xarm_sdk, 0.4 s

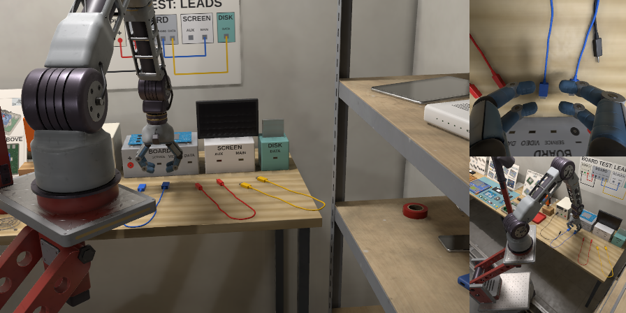R 646 279 863, 0 1 -100, -75 67 1, 32, tips 18 -24 131, 18 24 131, -18 24 131, -18 -24 131. Base. Camera -303 -957 1437, 68 66 -33, 69 -72 -3
arm.set_servo_cartesian([645.6, 279.5, 863.0, 179.5, 0.2, -131.7])
arm.set_gripper_position(216)
arm.move_thumb(18.4, -24.2, 130.5)
arm.move_index(18.4, 23.9, 130.8)
arm.move_middle(-18.4, 24.2, 130.8)
arm.move_ring(-18.4, -24.2, 130.7)
base.move(0.0, 0.0, 0.0)

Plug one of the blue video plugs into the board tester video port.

arm.set_servo_cartesian([651.4, 269.8, 861.2, 179.8, 0.1, -131.8])
arm.move_thumb(18.4, -24.1, 130.5)
arm.move_index(18.4, 23.8, 130.7)
arm.move_middle(-18.4, 24.5, 130.7)
arm.move_ring(-18.4, -24.3, 130.6)
base.move(-0.1, 0.1, 0.0)
